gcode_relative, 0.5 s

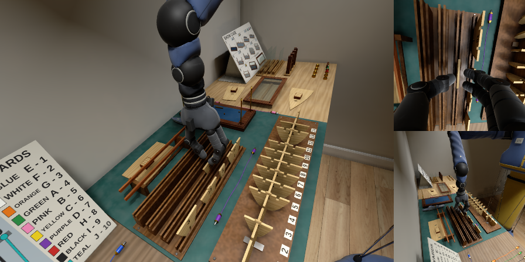R 732 -62 95, -10 2 -99, -97 20 10, 16, tips 0 -20 177, 15 19 178, -15 18 178. Base. Camera 571 337 509, 34 -73 -59, -93 -34 -12

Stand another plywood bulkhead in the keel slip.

G91 G1 X-1.5 Y-0.5 Z-24.7 A0.0 B0.0 C0.0 S15.8
